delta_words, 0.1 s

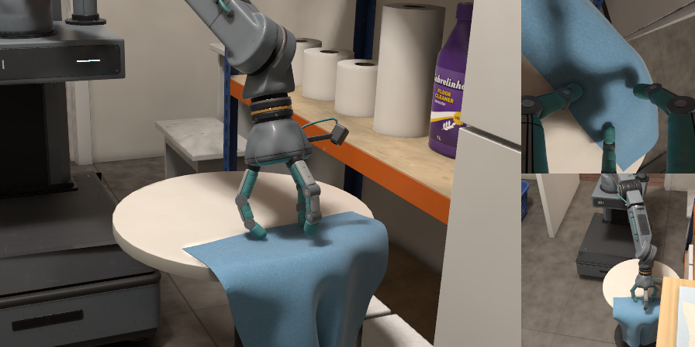R 54 409 979, 19 94 -29, -46 -18 -87, 73, tips 0 -46 145, 39 22 147, -36 23 146. Camera 896, 1 32 95, 100 -3 0

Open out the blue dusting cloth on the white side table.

R down 3 tipaway 0 open 1t500501502i499501500m498500501
